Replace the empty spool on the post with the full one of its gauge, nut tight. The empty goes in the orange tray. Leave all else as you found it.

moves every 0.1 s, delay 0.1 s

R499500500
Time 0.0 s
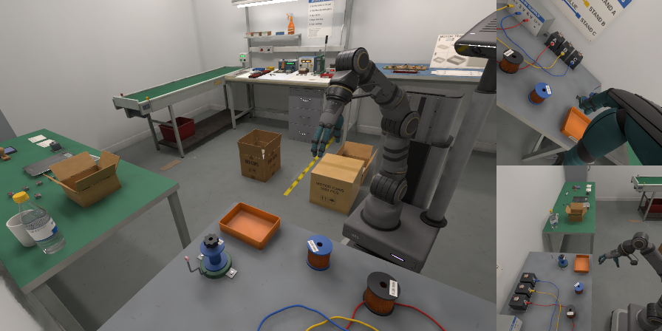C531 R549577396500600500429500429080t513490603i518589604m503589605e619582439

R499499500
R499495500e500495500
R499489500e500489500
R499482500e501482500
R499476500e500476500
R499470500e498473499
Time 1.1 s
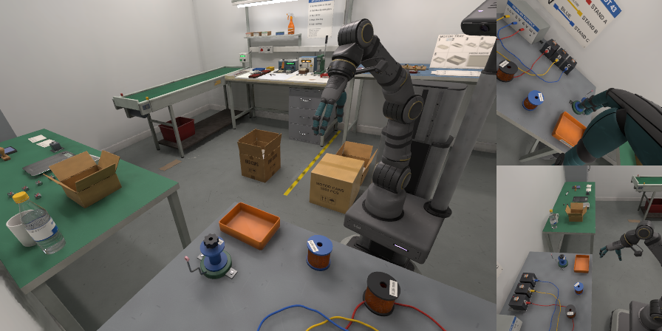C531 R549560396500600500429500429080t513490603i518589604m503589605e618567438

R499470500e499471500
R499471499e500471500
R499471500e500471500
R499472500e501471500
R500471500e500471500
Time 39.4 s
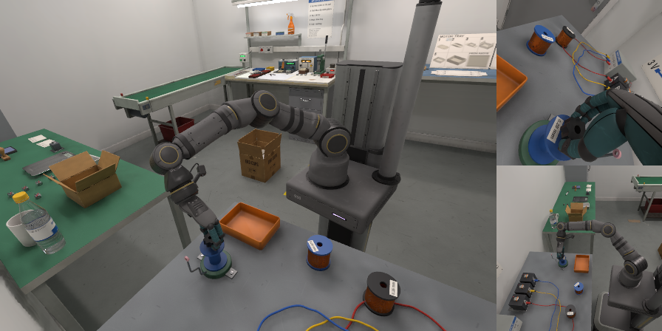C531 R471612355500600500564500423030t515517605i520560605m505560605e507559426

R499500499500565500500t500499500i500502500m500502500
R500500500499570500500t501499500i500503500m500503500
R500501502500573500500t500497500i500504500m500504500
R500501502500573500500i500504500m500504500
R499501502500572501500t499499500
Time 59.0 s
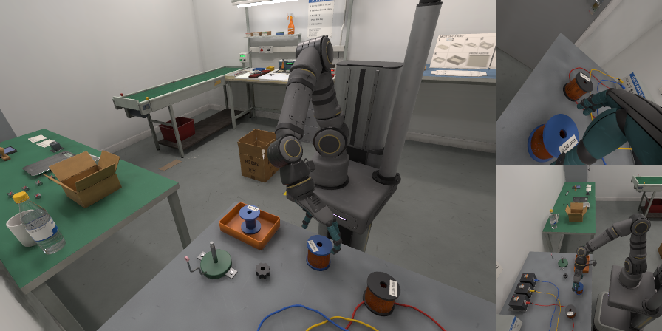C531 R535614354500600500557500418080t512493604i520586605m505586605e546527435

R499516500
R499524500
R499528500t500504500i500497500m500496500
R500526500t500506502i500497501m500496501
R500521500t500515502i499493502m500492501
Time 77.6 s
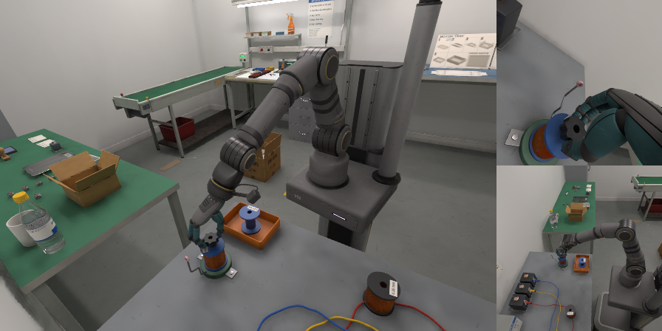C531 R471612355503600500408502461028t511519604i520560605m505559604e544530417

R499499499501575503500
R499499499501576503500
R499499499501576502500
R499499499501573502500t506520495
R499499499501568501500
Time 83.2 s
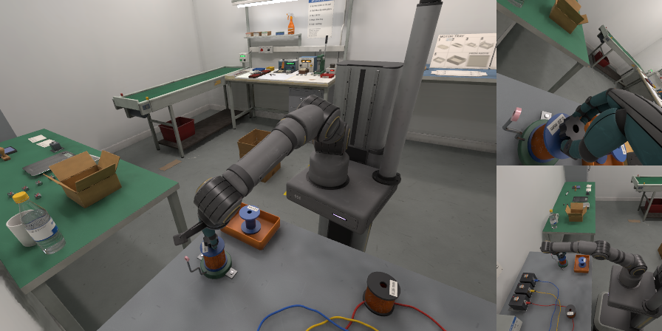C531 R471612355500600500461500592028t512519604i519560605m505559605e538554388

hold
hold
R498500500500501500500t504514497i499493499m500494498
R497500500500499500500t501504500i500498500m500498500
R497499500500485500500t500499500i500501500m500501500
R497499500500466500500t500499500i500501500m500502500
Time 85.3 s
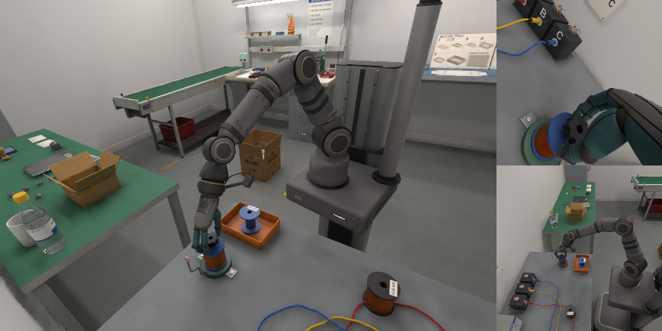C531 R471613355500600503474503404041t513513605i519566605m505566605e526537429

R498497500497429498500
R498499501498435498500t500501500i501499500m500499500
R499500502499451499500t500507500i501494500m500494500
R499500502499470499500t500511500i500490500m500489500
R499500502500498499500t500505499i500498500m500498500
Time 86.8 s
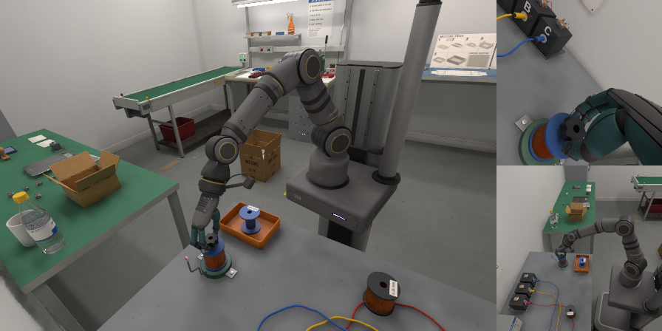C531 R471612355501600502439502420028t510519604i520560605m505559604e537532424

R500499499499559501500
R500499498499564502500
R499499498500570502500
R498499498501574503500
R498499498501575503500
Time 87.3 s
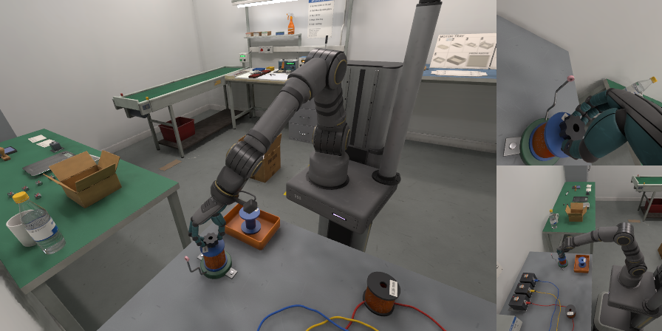C531 R471612356503600500401502488028t512520604i520561605m505559604e548532410

R498499498501576502500e486541450
R499499498501573502500
R499499499501568501500
R499499499501555501500t508521495
R499499499500537500500
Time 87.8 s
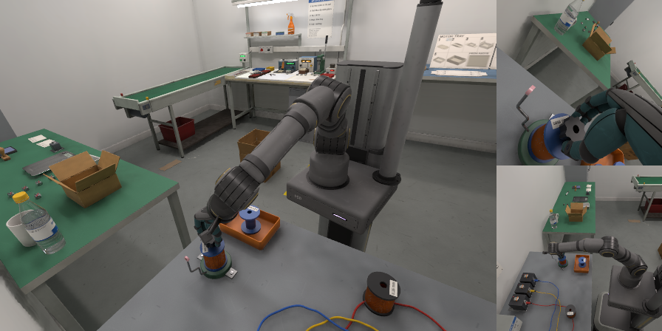C531 R471612355500600500435500576028t510519604i520559605m505559604e543547392

R498499500500512500500t505511498i499495499m500496499
R498499500500484500500t500501500i500499500m500499500
R497499500500460500500t499499500i500501500m500501500
R497499500500442500500t499498500
R499500500500432500500t500499500i500502500m500502500
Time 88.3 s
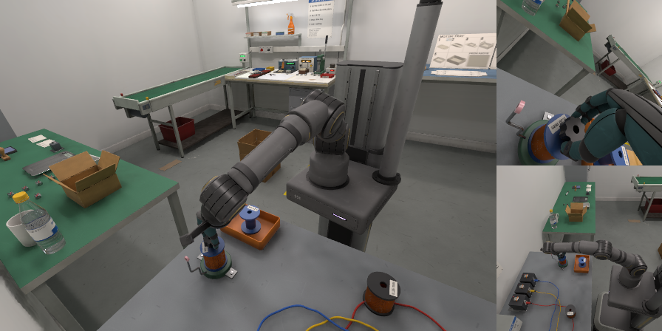C531 R471612355500600500446500584031t511517604i520561605m505560605e541550390

R501500500500427500500t500499500i500503500m500502500
R501500501500425500500t500497499i500504500m500505500
R501500500499425500500t501497499
R501500500499427500500
R501499500499433500500t501499500i500501500
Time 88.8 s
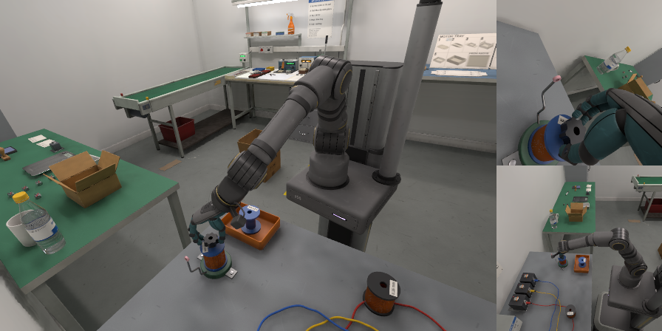C531 R470613355501600500400501506039t511513604i520565605m505564605e548534406

R500498500499439501500i500501500
R498498501499442501500t501501500m501501500
R498498501499443501500
R497497500498442501500t501501500
R498496499498437500500
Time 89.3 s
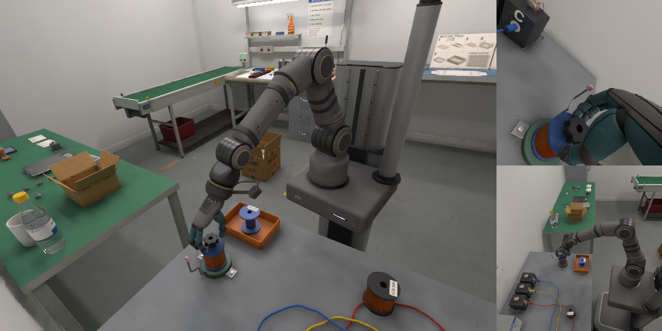C531 R471613355501600502429502430041t512512604i520566605m506566605e540531421

R498496498497431499500e443530529
R498496499497427499500
R498496500497427498500
R498497501498431498500
R499499502499440498500t500503500i500497500m500497500
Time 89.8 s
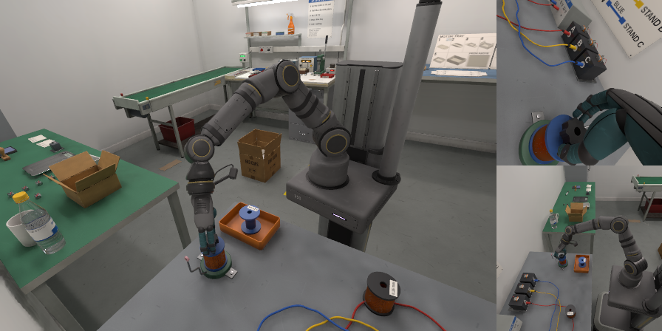C531 R471612355499600502511502401041t513513604i520566605m506566605e520541430

R499500502499458499500t500509500i500491500m500492500
R499501502499480499500t500502500i500499500m500499500
R500500501500509499500t500506500i500498500m499499500
R500500500500534500500t500512498i499496499m499497499
R500499500500554500500t501519496i499492499m499492498
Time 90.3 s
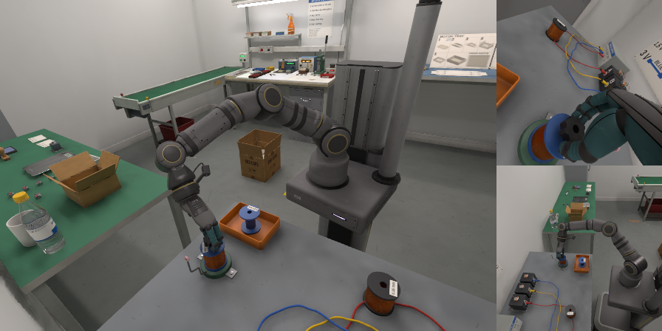C531 R471612355500600500555500416033t513517604i520562605m505563605e512551427

R500500500500566500500m500493498
R501500500500572500500t504520495i499490498m500493498
R501500500500574500500t504521495
R501500500500570500500
R500500500499565501500t506521494
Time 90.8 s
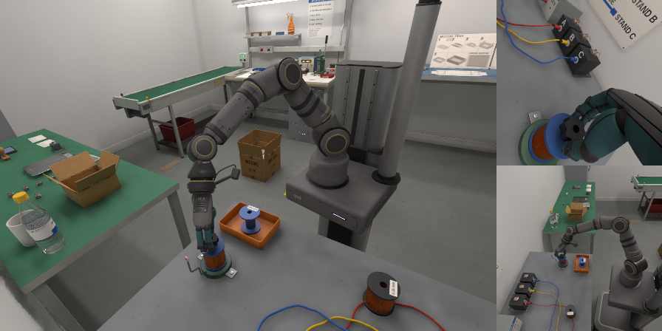C531 R471612355500600502481502402028t510519604i520559605m505559604e526537430

R500500500499560501500m500493498
R500500499498558501500
R500499499498557501500
R500499498499561501500
R499499498500567502500
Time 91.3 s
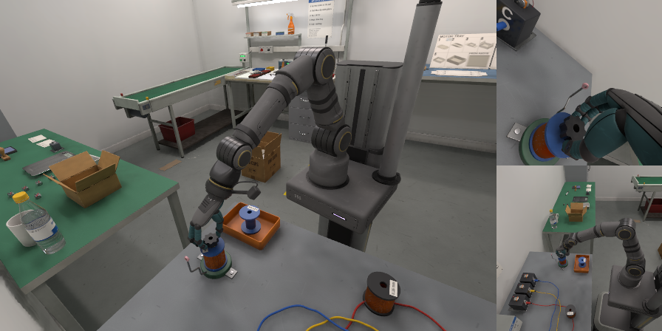C531 R471612355502600501415502447027t510520604i520560605m505559604e543530418

R499499498501572502500
R499499498501575503500t507519495i498489498
R498499499501575503500
R498499499501575502500
R499500499501571502500
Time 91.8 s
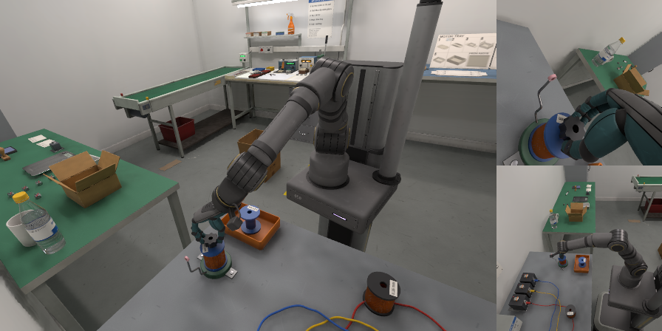C531 R471612355502600499407502536028t511519604i520560605m505559604e548537400

R499500499501565501500
R499500499501547501500
R499500499500528500500t507522494i499491498
hold
hold
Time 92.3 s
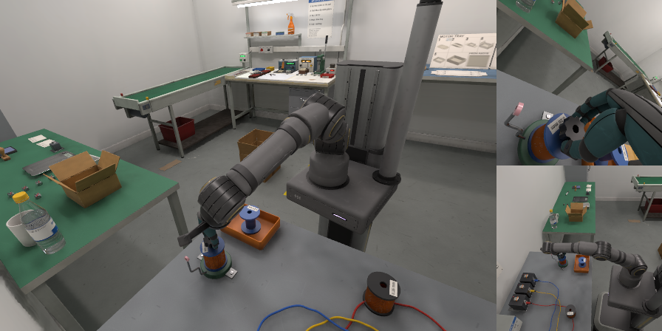C531 R471612355500600500458500591028t511519604i519560605m505559604e540554387

hold
hold
R499500500500500500500
hold
hold
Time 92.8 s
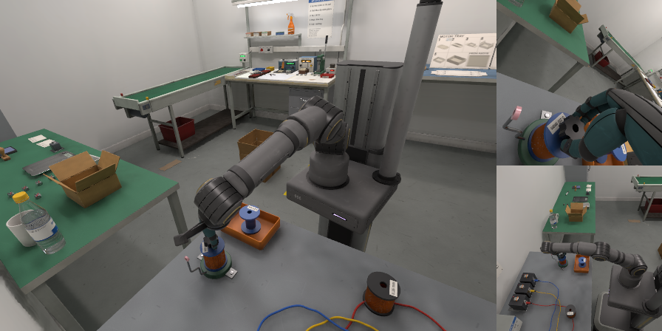C531 R471612355500600500461500592028t512519604i519561606m505559604e539555387

Rt504520494i499489497m500493498
Rt504519494m500494498
R498500500500501500500t502509498i500495499m500497499
R497500500500502500500t500499500i500500501m500499500
R496500500500491501500i500501500m500501500
R496500500500473501500t500498500i500502500m500502500
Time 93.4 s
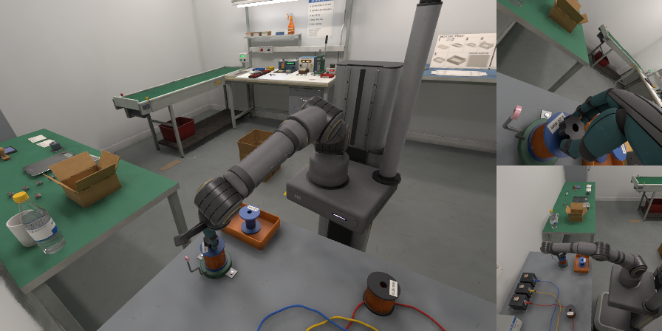C531 R472612355501600500462500592029t513519604i520562606m505560605e539555387

R497499500500453501500t501499500m500502500
R499499501500439500500t501498500i500504500m500503500
R500499501500431500500t500495500m500505500
R501500501500426500500m500504501
R501500500500425500500t499496500
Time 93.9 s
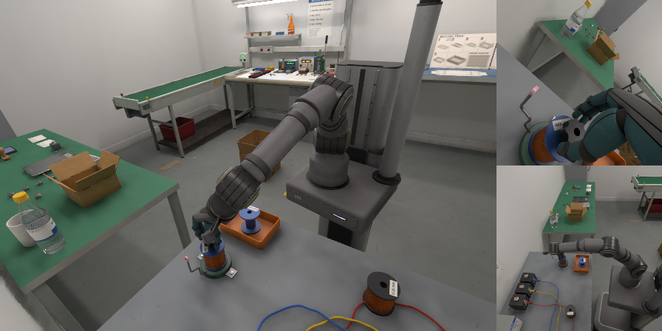C531 R470612355500600500413500550039t513513605i520566606m505565605e548539399

R502500500500424500500t499499500m501501500
R501500499499428500500t500501500
R500499500499434500500
R499498501499439501500
R498497501499442501500
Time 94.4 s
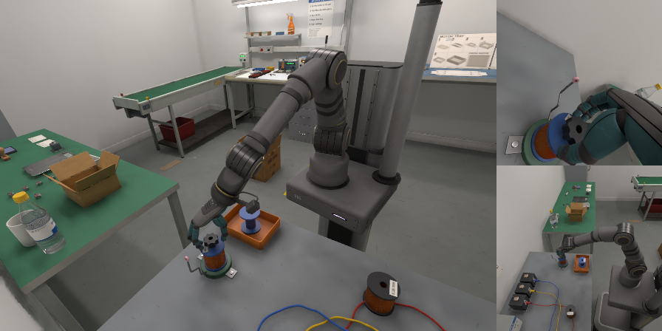C531 R471613355502600501407502464042t513512605i520566606m506566605e546531413

R498497501499443501500
R497497499498441500500
R498496498497435499500
R498496498497430499500
R498496499497426499500
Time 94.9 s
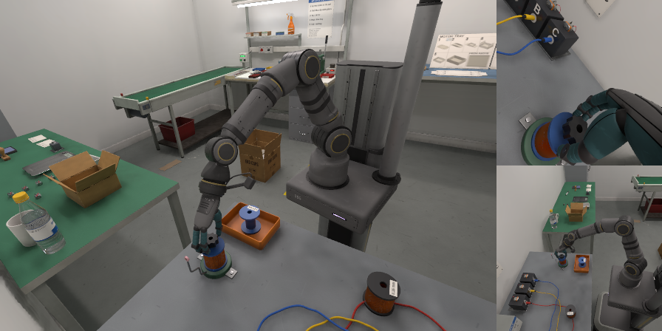C531 R471613355500600503459503409041t513512605i520566606m506566605e532533426

R498496500497427499500
R498498501498432498500
R499499502499443498500t500505500i500495500m500496500
R499500502500462498500t500510500i500489500m500490500
R500500502500486499500t500503500i500498500m500499500
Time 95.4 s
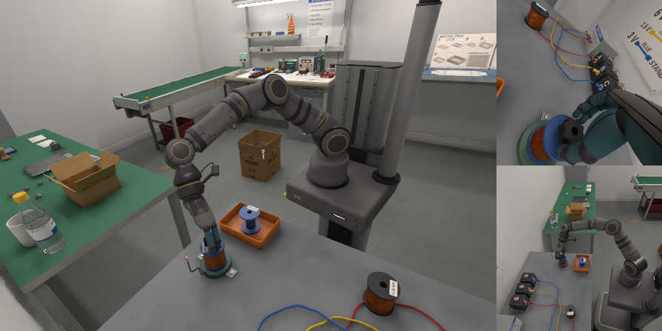C531 R471612354499600500549501413040t513513605i520565606m506566605e513549426

R500500501500514499500t500508498i500497499m500498499
R500500500500539500500t500514496i499495498m499497498
R500500500500557500500t501520495i499492498m499493498
R500500500500568500500i499492498
R500500500500573500500t503520495i499490498m500493499
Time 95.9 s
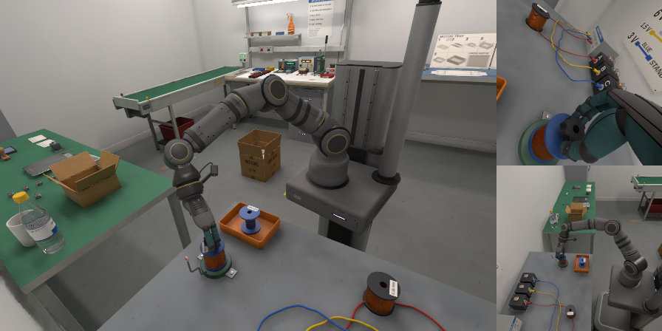C531 R471612355500600501535501406029t512518604i520560605m505560604e515546428

R500500500500573500500t504521495i499490498
R500500501499569501500
R500500501499564501500
R500500500499560501500m500493498
R500500499499558501500
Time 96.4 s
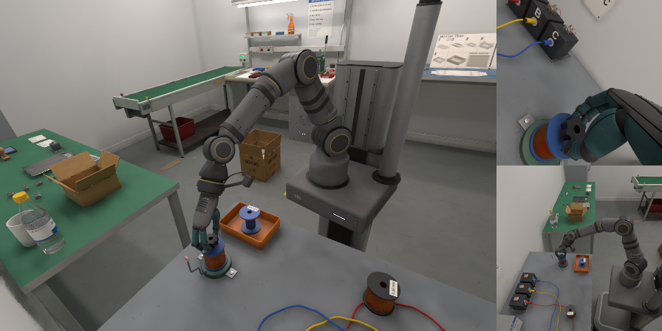C531 R471613355501600502446502416028t511519604i520560605m505559605e535532425

R499500499499558501500
R499499499500562501500
R498499499500568502500t505519495
R498499500501573502500
R498499500501576503500
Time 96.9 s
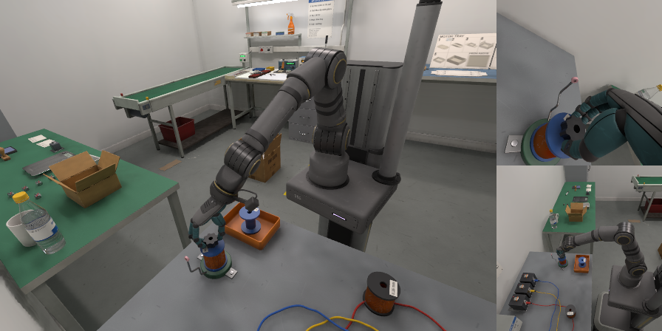C531 R471613355503600500402503480028t511519604i520560605m505560605e548532411

R498499499501576503500
R499499499501575502500
R499499499501570501500
R499500500501562500500
R499500500501544500500t506521494
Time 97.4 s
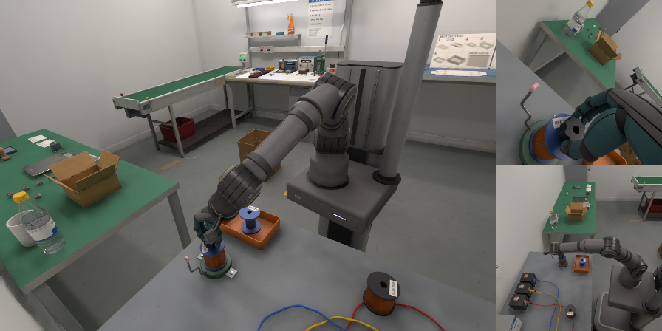C531 R471612355500600499430501571028t511518604i520559605m505559605e546545392

R499500500501524500500t505516496i499493498m500495498
R499499500501495500500t502505499i499497499m500498499
R498499500501469500500t500499500i500501500m500501500
R498499500500447500500t500498500i500501500m500501500e526456528
R499500500500435500500t500498500i500502500m500502500
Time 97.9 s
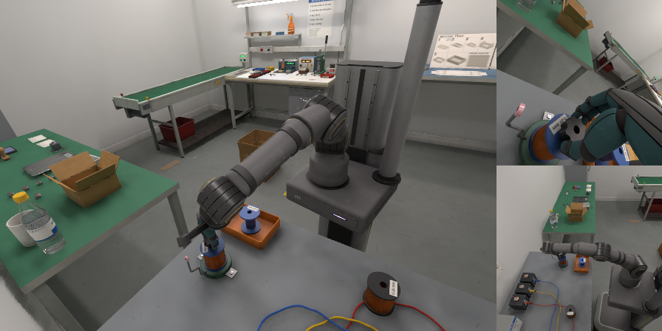C531 R471613355500600500451500587030t512517604i520560605m504560605e542552387

R501500501500428500500t500499500i500503500m500502500
R502500501500425500500t499496500i500505500m500505500
R502500500500424500500
R501500500500425500500m501503500
R501499500499430500500t501500500
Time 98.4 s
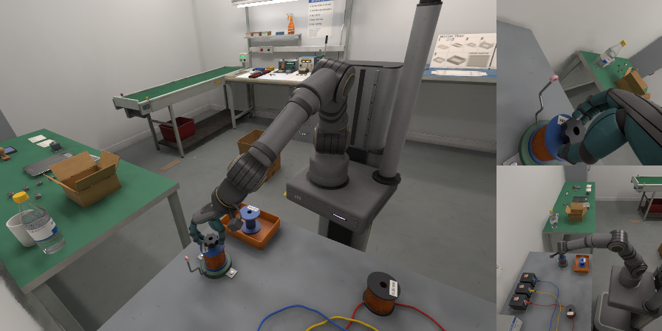C531 R471613355501600500401501514040t512512605i520565605m504565605e549535404

R500498500499436501500
R498498500499441501500
R497498501499443501500
R497497500498442501500
R498497500498438500500
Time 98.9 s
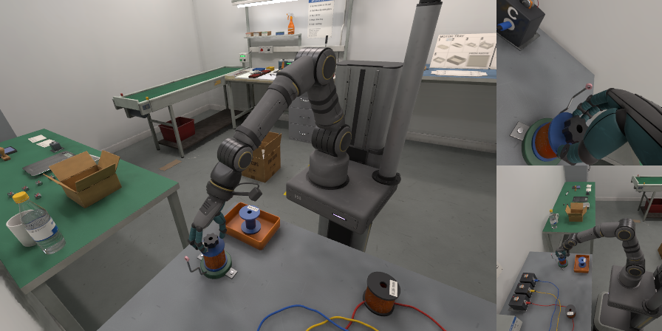C531 R471613355501600502426502433041t513512605i520566605m505566605e541531420

R498496498497433500500
R499496498497428499500
R498496499497425498500
R498497501498428498500
R498499502498434498500t500502500i500499500
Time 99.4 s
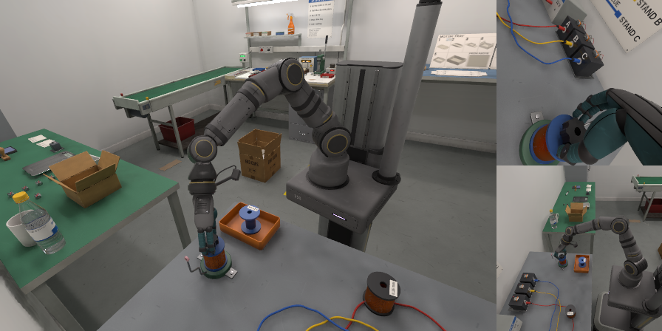C531 R471613354499600502504502400041t513512605i520566605m505566605e522540429

R499500502499450499500t500507500i500493500m500494500
R500501502499469499500t500509500i500492501m500492501
R500500502500498499500t500507499i500497500m500497500
R500500501500525499500t501512497i499497499m500497499
R500500500500548500500t501519495i499494498m500495497
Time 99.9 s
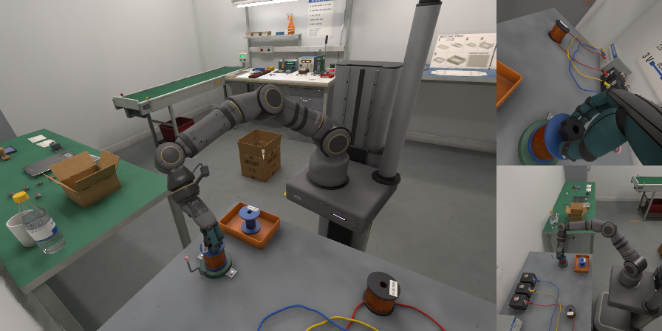C531 R471613355500600500562500421031t513516605i520560606m505560606e511553424

R500500500500562500500i499493498m500493497
R500499500500570500500t502520495i499490498m499491498
R500500500500574500500t503520495
R500500500500572500500
R500500500500568501500m500493498
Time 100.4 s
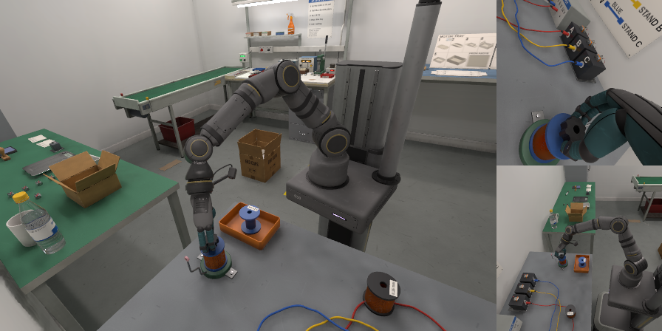C531 R471613355501600501491501400028t511518604i520559605m505559604e525538429

R500500500499563501500t505521495
R500499500499559501500
R500499500499557501500
R499500499499559501500
R499499499500564502500
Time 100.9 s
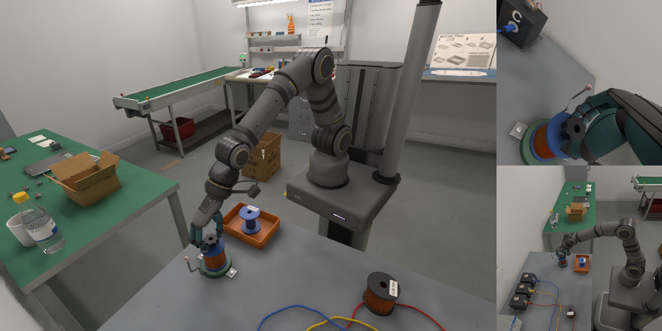C531 R471613355502600501419502441028t512519604i521560605m505560605e543531418

R498499499500570502500
R498499499501574503500
R498499499501576503500
R498499499502576502500
R499499500501574502500
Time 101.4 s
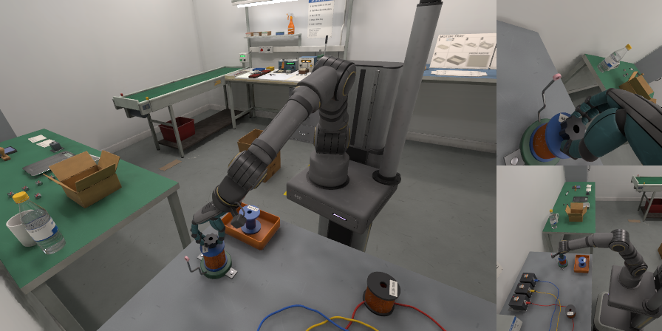C531 R471613355502600499404502527028t512519605i520560605m505559605e549537401

R499499500501568501500
R500499500501555501500
R499500500501535500500
R499500500501518500500
Rt506520494i498490497
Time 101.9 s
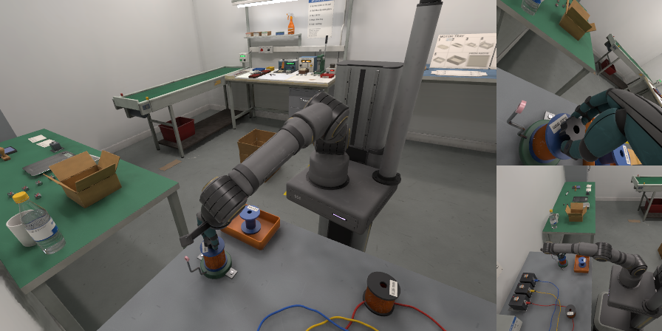C531 R471613355500600500456500590028t511519605i520559605m505559605e541554387

hold
hold
hold
R499499501500501500500t503511498i499494499m500495499
R498499501500499500500t500501500i500499500m500499500
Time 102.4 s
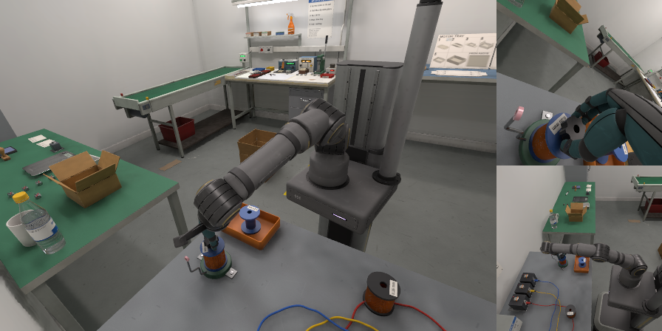C531 R471613355500600500461500592028t512519604i520560605m505559605e540556386

R498499500500485500500t500499500i500501500m500501500
R498499500500467500500t500499500i500502500m500502500
R499499500500448500500t500499500i500503500m500502500
R500500501500436500500t500498500i500503500m500503500
R500500501500430500500t500495500i500504500m500505500
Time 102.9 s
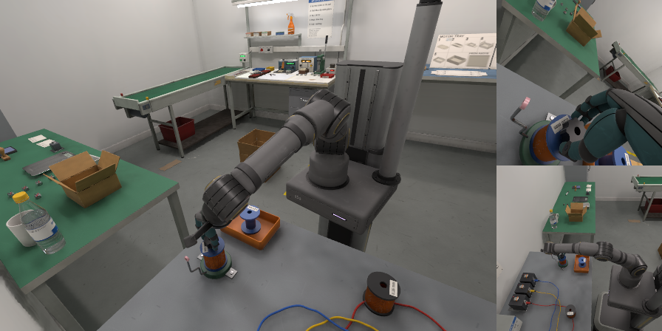C531 R470613355500600500433500574034t512515605i520562605m504562605e547545391

R501500501500427500500m501504500
R501500500500427500500
R502500500500427500500t500499500
R502500499499431500500t500501500
R500499500499436500500
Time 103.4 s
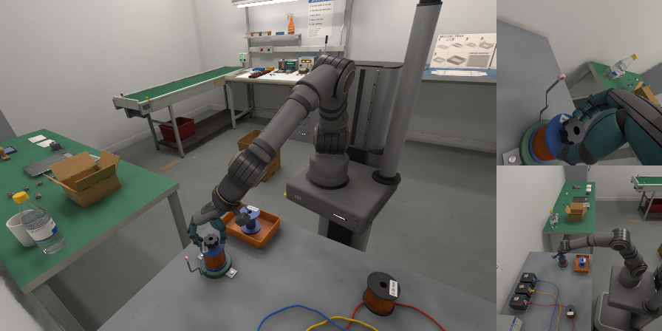C531 R471613355501600501400501497042t512511605i520566605m505566605e549534406

R499498500499441501500
R497497501499443501500
R497497500498443501500
R498497500498440500500e453514537
R498496499497434500500
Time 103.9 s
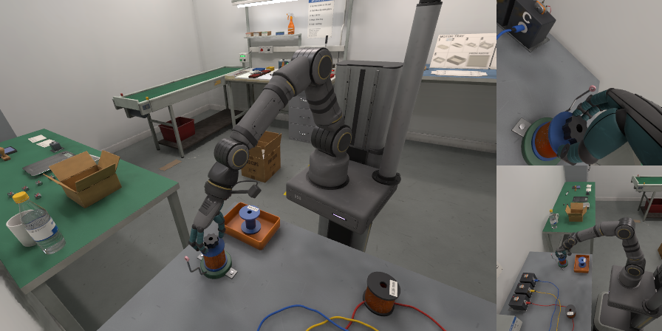C531 R471614355501600503433502425041t512512605i520566605m505566605e539531421

R498495498497430499500
R498495499497428499500
R499497500497431498500
R499499502498437499500t500502500i500498500m500498500
R499500502499453499500t500508500i500493500m500493500
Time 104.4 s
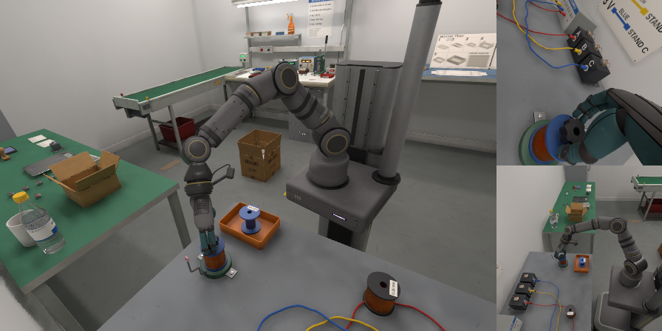C531 R471613354499600501517502402041t512512605i520566605m505566605e519542429

Rt500512500i500489500m500488500
R499500501500501499500t501509499i499496500m500496499
R500499500500528499500t502522494i499492498m500492497
R500500500500550499500t504537484i498485495m499486493
R500499500500565500500t505541480i498481493m499482492
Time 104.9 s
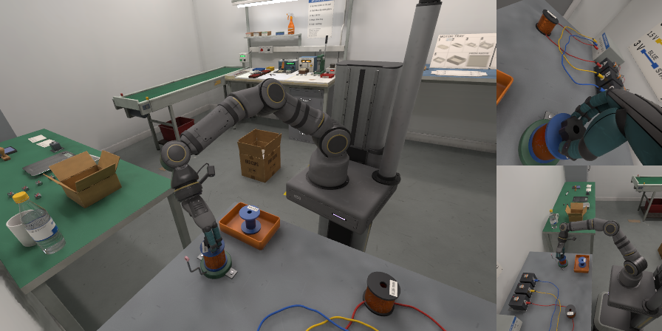C531 R471613355500600500546500411030t513517605i520560605m505560605e513549427

R500500499500572500500t505542478i497479492m499480491
R500500500500576501500t505542478i497478492m500479491
R499500500500573501500
R499500500499567501500
R499499500498561501500
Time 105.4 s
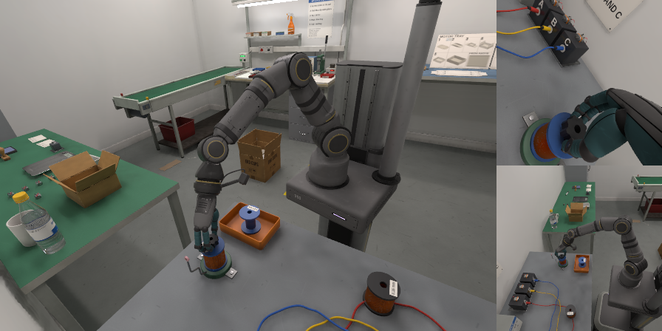C531 R471613355501600502450502413026t510520604i522558605m507560604e536532424

R499499500498558501500
R499499499499557501500t511541479m497478491
R499499500500560501500
R498499500501566502500
R498499500501572502500t512542478
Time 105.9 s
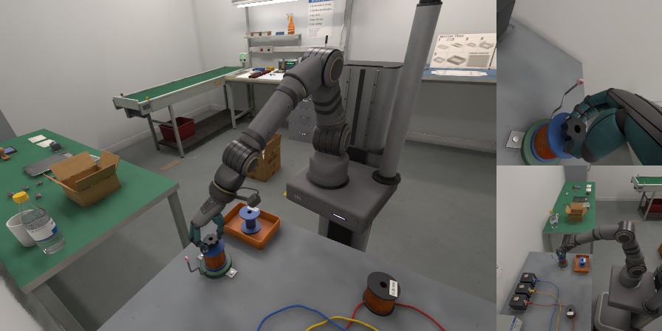C531 R471613355502600500406502466026t509520604i523558605m507560605e547531413

R498499500501576502500
R499499500501575502500
R499499499501570502500
R499499499502560501500
R499499499501547501500
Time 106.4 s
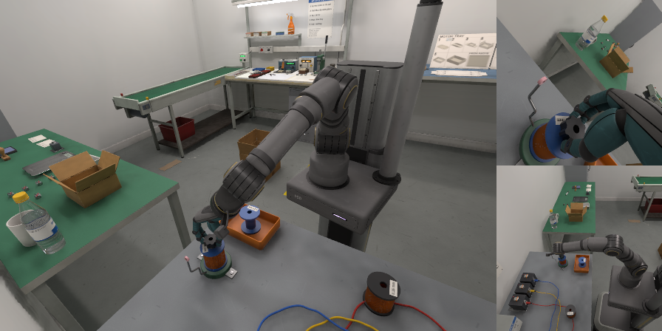C531 R471613355501600499418501557026t512519604i523558605m507559605e548542395

R499499500501533500500
R499499500
Rt512542477i495479492
R499499500500504500500
hold
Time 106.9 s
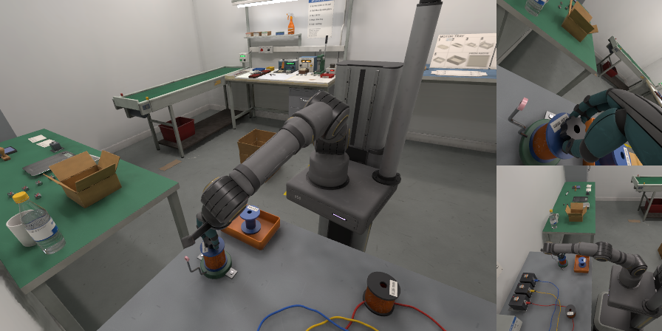C531 R471613355500600500450500587026t510520604i523558605m507559605e542552387

Rt513542477i494478492m497478490
hold
R499499501500504500500
R499499501500512500500
R499499501500519500500
